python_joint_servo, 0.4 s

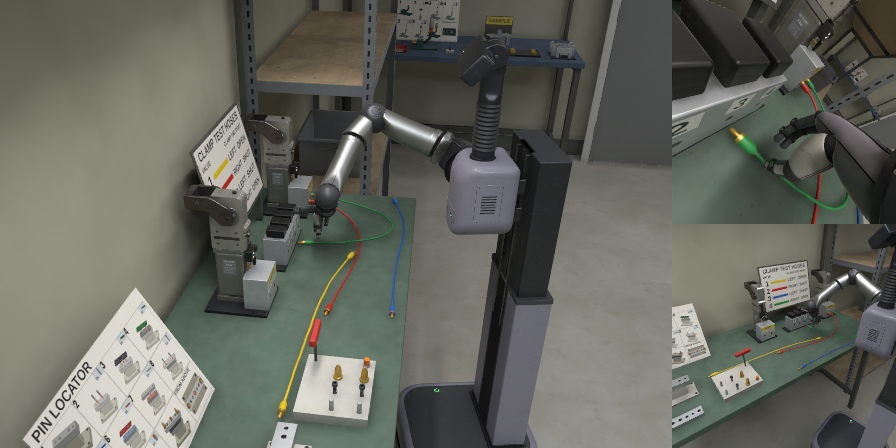R joints 115 26 44 100 88 87 -21, 488 -175 895, 8 -3 -100, -3 -100 2, 23, tips 12 21 104, 20 57 105, 5 57 105, -9 34 56. Torso joints 769. Base. Camera 548 1599 1893, -6 -88 -48, -100 6 1
arm.servo_j([2.000, 0.459, 0.767, 1.752, 1.540, 1.524, -0.360])
arm.gripper.move(0.023)
arm.move_thumb(0.012, 0.021, 0.104)
arm.move_index(0.020, 0.057, 0.105)
arm.move_middle(0.005, 0.057, 0.105)
arm.move_ring(-0.009, 0.034, 0.056)
torso.move(0.769)
base.move(0.000, 0.000, 0.000)

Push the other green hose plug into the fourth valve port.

arm.servo_j([1.995, 0.454, 0.768, 1.744, 1.540, 1.521, -0.364])
arm.gripper.move(0.024)
arm.move_thumb(0.012, 0.022, 0.104)
arm.move_index(0.021, 0.057, 0.106)
